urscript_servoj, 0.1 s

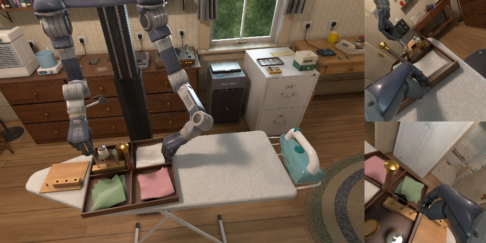R joints -12 11 -7 101 -7 -73 15, 494 -81 1020, 3 3 -100, 100 9 4, 0, tips 15 40 125, 23 53 126, 6 55 125, -10 43 56, -22 42 51. L joints 41 28 -32 57 58 -95 -107, 446 233 906, 0 -14 -99, 1 99 -14, 1, tips 15 -40 124, 20 -55 126, 4 -55 126, -13 -54 122, -28 -51 108. Torso joints 772. Base. Camera 1123 263 1649, -77 3 -64, 8 100 -5
servoj([-0.2159, 0.1920, -0.1185, 1.7574, -0.1195, -1.2776, 0.2567]) # right
rq_move(255) # right
set_thumb([0.015, 0.040, 0.125]) # right
set_index([0.023, 0.053, 0.126]) # right
set_middle([0.006, 0.055, 0.125]) # right
set_ring([-0.010, 0.043, 0.056]) # right
set_little([-0.022, 0.042, 0.051]) # right
servoj([0.7187, 0.4905, -0.5521, 0.9972, 1.0039, -1.6504, -1.8633]) # left
rq_move(253) # left
set_thumb([0.015, -0.040, 0.124]) # left
set_index([0.020, -0.055, 0.126]) # left
set_middle([0.004, -0.055, 0.126]) # left
set_ring([-0.013, -0.054, 0.122]) # left
set_little([-0.028, -0.051, 0.108]) # left
set_torso([0.772])
set_base([0.000, 0.000, 0.0000])

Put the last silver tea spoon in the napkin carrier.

servoj([-0.2153, 0.1844, -0.1183, 1.7435, -0.1210, -1.2569, 0.2587]) # right
set_thumb([0.019, 0.058, 0.118]) # right
set_index([0.021, 0.042, 0.122]) # right
set_middle([0.006, 0.047, 0.121]) # right
set_ring([-0.010, 0.044, 0.055]) # right
set_little([-0.021, 0.042, 0.051]) # right
rq_move(255) # left
set_thumb([0.015, -0.059, 0.117]) # left
set_index([0.020, -0.039, 0.119]) # left
set_middle([0.004, -0.052, 0.123]) # left
set_ring([-0.013, -0.052, 0.121]) # left
set_little([-0.027, -0.051, 0.108]) # left
set_base([0.000, 0.000, -0.0002])
